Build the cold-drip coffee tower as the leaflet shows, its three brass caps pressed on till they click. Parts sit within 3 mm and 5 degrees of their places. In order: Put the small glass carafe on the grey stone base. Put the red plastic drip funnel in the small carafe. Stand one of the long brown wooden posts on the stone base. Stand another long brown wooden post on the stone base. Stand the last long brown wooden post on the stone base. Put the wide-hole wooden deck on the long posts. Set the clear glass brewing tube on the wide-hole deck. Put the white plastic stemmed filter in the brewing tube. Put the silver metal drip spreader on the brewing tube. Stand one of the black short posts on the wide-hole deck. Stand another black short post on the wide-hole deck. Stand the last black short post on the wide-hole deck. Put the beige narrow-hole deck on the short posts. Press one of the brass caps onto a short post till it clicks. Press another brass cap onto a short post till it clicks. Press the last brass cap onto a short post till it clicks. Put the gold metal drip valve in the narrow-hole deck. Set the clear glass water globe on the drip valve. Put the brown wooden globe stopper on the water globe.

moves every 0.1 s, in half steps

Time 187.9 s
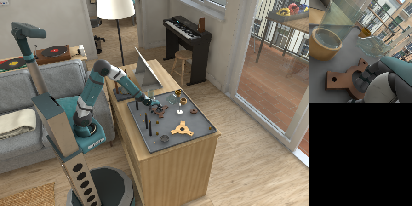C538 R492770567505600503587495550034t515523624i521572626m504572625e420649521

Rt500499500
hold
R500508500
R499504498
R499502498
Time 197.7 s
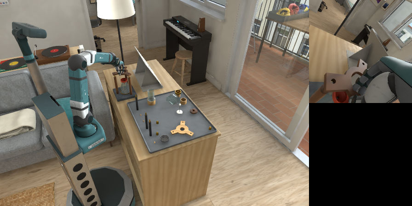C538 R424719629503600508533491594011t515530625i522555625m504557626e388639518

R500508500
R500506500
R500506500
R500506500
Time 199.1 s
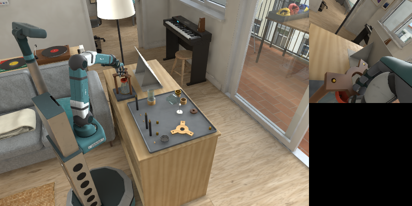C538 R424722629503600508533491594010t516530625i522555625m504557626e388639519

R501508502
R502508499
R502508499
R500508500
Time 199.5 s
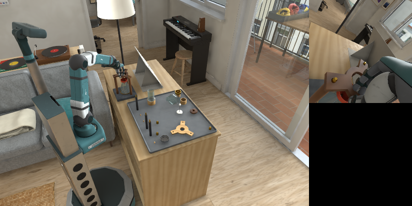C538 R424724629503600508533491594010t516530625i522555625m504557626e389639520

R500506500
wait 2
R500502500
Rt501509498i499495498m500497499
Rt500499500i500499500m500499500
Rt500498500i500502500m500502500
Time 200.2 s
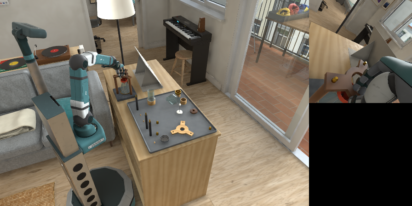C538 R424725629503600508533491594012t515530625i522555626m504557626e389639520

Rt500496500i500504500m500504500
R500502500t500491499i500516500m500509499
Rt500490499i500517499m500514499
Rt500497500i500511500m500510500
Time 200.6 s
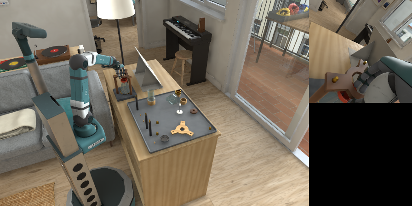C538 R424725629503600508533491594030t515522624i522568626m504566625e389639520

Rt500501500m500505500
Ri499499500
Rt500502500
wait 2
R500488500
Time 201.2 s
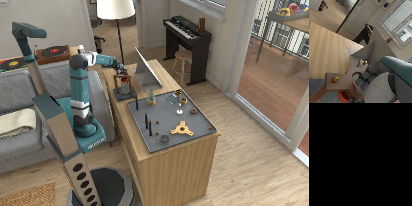C538 R424725629503600508533491594033t515523625i521570625m504571625e389639520

R500474500
R500458500
R502448499
R509438496500502500500
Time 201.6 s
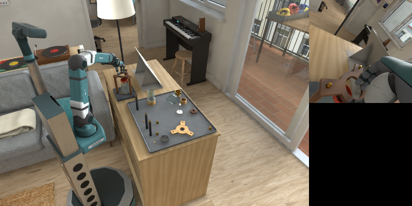C538 R424718629503600508533491594033t515523625i521570625m504571625e388638517

R520436491500504500500t500498500i500502500m501502500
R544456479498510501500
R569482466497516502500t500494500i500506500m500506500
R585498460497520502500t500494500i500506500
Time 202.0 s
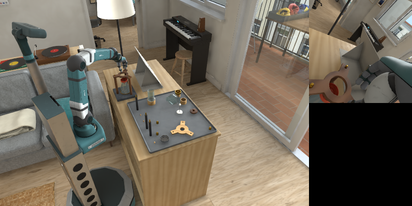C538 R432709625503600507540492591037t515521625i521573625m504573625e388638514

R588504455497520502500m500505500
R588506455496520501500t500493500i500507500m500507500
R590506457496520501500t500495500i500504500m500505500
R591506456497520502500t500491500i500509500m500509500
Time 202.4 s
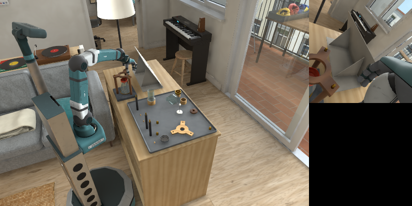C538 R449709616503600504553495585052t515513625i521581625m504581625e391638514

R592506453497520502500t500496500i500504500m500504500
R591506451498520501500t500490500i500510500m500510500
R592506453498520501500m500507500
R590512454497518502500
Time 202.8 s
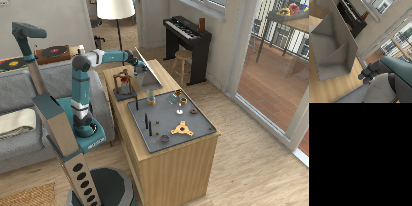C538 R467711607501600502565497576071t515504625i521590625m504590626e395639515

R587522457497518502500
R577540461498514501500
R563560468498512501500
R541580481
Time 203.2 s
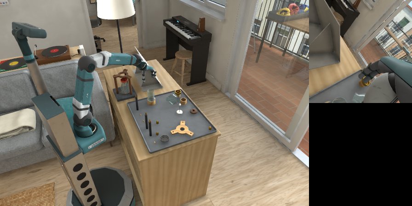C538 R482718599500600500573500569075t515502625i521592625m504592625e402641518

R522590490500504500500
R508586494
R502578496
R499566498
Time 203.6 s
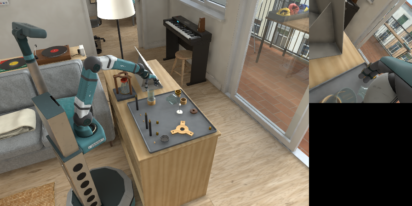C538 R485736598500600500574500567075t515502625i521592625m504592625e407644523

R499552498
R499538498
R499526498
R500514500
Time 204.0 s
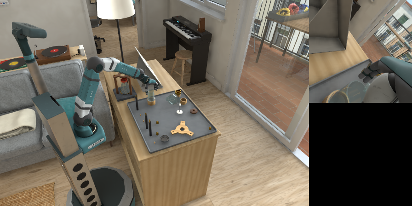C538 R484745598500600500574500567075t515502625i521592625m504592625e410646525

R500504500
R500500500
hold
Rt500504500i500495500m500495500
hold
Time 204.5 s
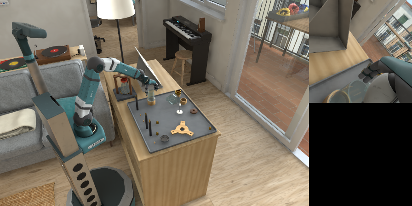C538 R484745598500600500574500567074t515502625i521591625m504591625e410646525

Ri500495500m500495500
Rt500504500i500495500m500495500
Rt500504500i500495500m500495500
Ri500495500m500495500
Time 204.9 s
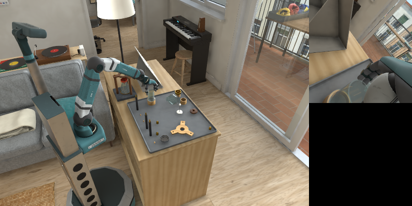C538 R484745598500600500574500567062t515507625i521584625m504585625e410646525

Rt500504500i500495500m500495500
Rt500504500i500495500m500495500
Rt500499500i500495500m500495500
Ri500495500m500495500
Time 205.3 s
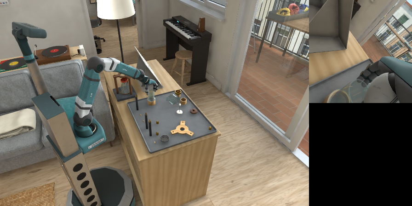C538 R484745598500600500574500567054t515510625i521578625m504579626e410646525

Ri500495500m500495500
Ri500495500m500495500
Ri500495500m500495500
Ri501500500m500494500
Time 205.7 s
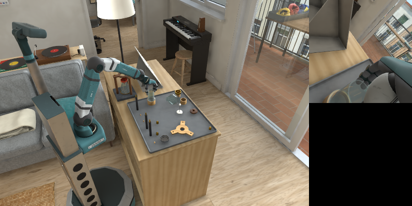C538 R484745598500600500574500567050t515507625i521573625m504573626e410646525

Ri500501500m500494500
Rt500507500i500496499m500499499
Rt501515499i499491498m500497498
Rt501521498i500487498m500495498
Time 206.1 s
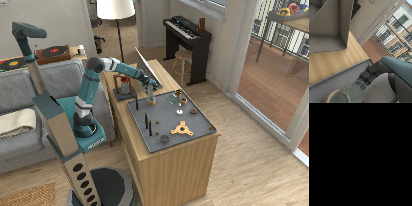C538 R484745598500600500574500567048t515509625i521572625m504572625e410646525

Ri500489498m500494498
R500498500t501520498i500487498m500491498
R500488500i499487497
R500474500
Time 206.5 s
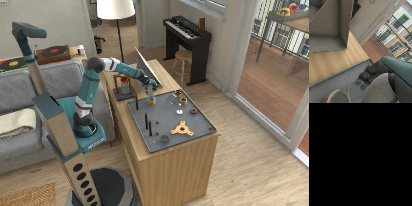C538 R484745598500600500574500567046t516510625i522571625m504571626e410646525

R500458500
R500448497
R502434496
R502424496
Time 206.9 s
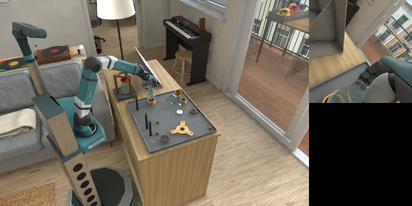C538 R485734598500600500574500567046t516510625i521571625m503571626e407644522

R502418499
R500416500
R500416500t500521497
R500420500
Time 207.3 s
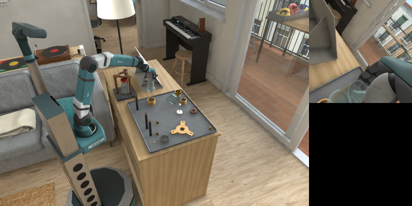C538 R485718598500600500574500567046t516510625i521571625m503571626e403641518

R500418500
R500418500
R495414503500498500500
R489418508500496500500
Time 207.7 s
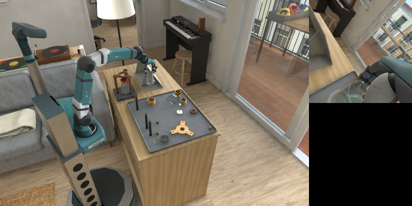C538 R484700598500600500574500568046t515510624i521571625m503571626e400640516

R474430518500494500500
R459444529500490500500
R444462539500486500500
R436478545500484500500
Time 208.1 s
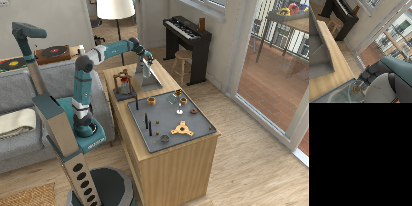C538 R477689603501600500569500572046t515510624i521571625m503571626e398640516

R432492545500484500500
R428498548500484500500
R428498548500484500500
R427498549500484500500
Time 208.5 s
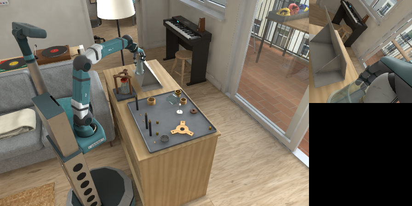C538 R463688612501600500560500580046t515510624i521571625m503571626e395639516

R427498549501484502500
R427498549501484502500
R427498549500482500500
R425498550500482500500
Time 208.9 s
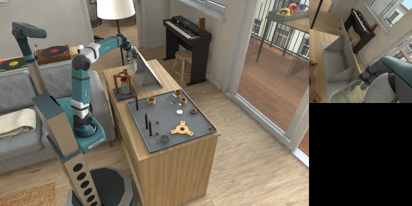C538 R449687622501600500550500587046t515510624i521571625m503571626e393639518

R425498550500484500500
R427500549501484502500
R428504548500484500500t499520497m501492497
R433508544500484500500
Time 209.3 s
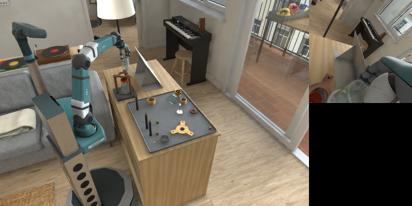C538 R435687632500600500539500592046t515510624i521571625m504571626e391640522

R448530534500488500500
R467550523
R484558511501498502500
R493550505
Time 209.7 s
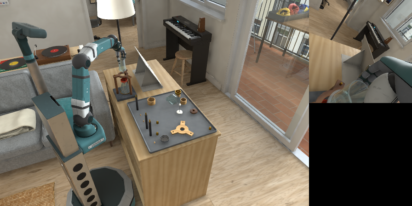C538 R427696637500600500534500594046t514510624i521571625m504571625e391641525

R498538501t501521498
R499526498
R499514498
hold
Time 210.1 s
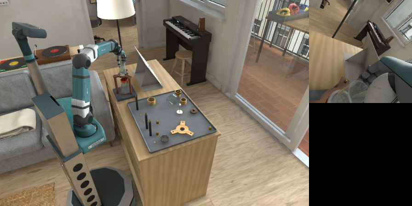C538 R427702637500600500534500594046t514510624i521571625m504571625e391641526

R500500500
hold
Rt502521498
R501502502
R500506503500502503500
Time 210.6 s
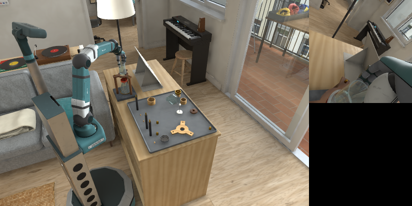C538 R427703637500600500534500594046t515510624i521571625m504571625e391641526

R501508504
R500506503500502503500
R501502502
hold
